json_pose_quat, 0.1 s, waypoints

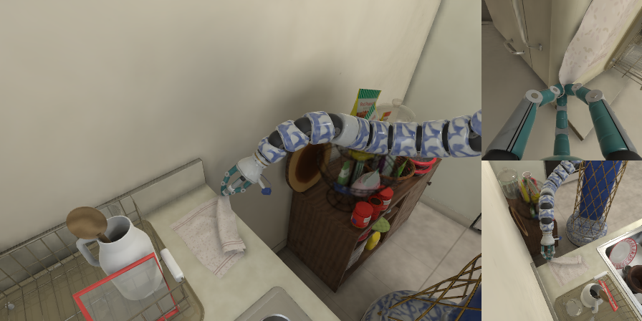R 879 -155 935, 68 25 -69, 67 18 72, 1, tips 0 -4 147, 6 8 147, -9 5 148. Camera 732 442 1573, 12 -76 -64, -99 -12 -4
{"arm": {"position": [0.879, -0.155, 0.935], "rotation": [0.213, 0.549, 0.738, 0.330], "gripper": 0.001, "thumb": [0.000, -0.004, 0.147], "index": [0.006, 0.008, 0.147], "middle": [-0.009, 0.005, 0.148]}}

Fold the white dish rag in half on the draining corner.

{"arm": {"position": [0.876, -0.159, 0.931], "rotation": [0.214, 0.548, 0.737, 0.333], "gripper": 0.040, "thumb": [0.000, 0.026, 0.126], "index": [-0.026, -0.015, 0.116], "middle": [0.025, -0.015, 0.117]}}
